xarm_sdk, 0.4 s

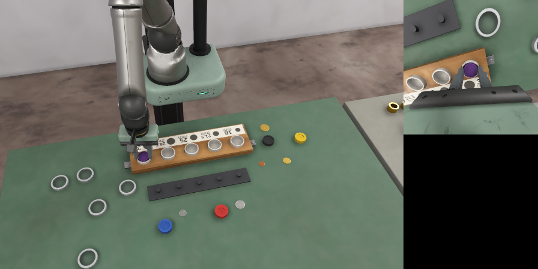R 401 -137 45, 0 -1 -100, -18 -98 1, 33. Base. Camera 1066 -98 919, -62 14 -77, 22 98 0
arm.set_servo_cartesian([400.6, -136.8, 44.6, 179.7, -0.1, -10.6])
arm.set_gripper_position(252)
base.move(0.0, 0.0, 0.0)

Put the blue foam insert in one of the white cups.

arm.set_servo_cartesian([400.7, -136.8, 49.2, 179.7, -0.1, -10.6])
arm.set_gripper_position(368)
